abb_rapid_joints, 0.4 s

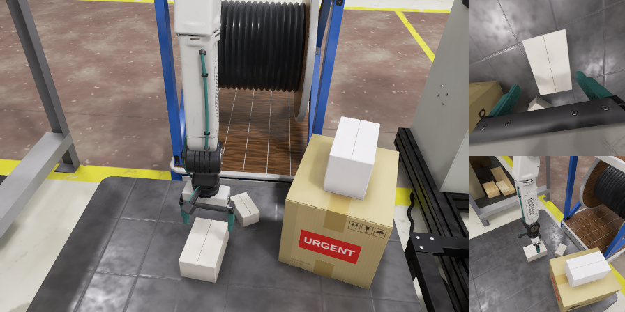R joints 4 95 84 -5 2 8, 712 -62 293, -1 0 -100, -11 -99 0, 110. Camera 1382 76 1049, -78 -8 -62, -10 99 0
MoveAbsJ [3.7,94.5,83.8,-5.2,2.1,7.8], vmax, fine, tool0;
g_MoveTo 110.0;

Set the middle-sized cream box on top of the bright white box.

MoveAbsJ [5.0,99.3,77.4,0.2,3.5,1.2], vmax, fine, tool0;
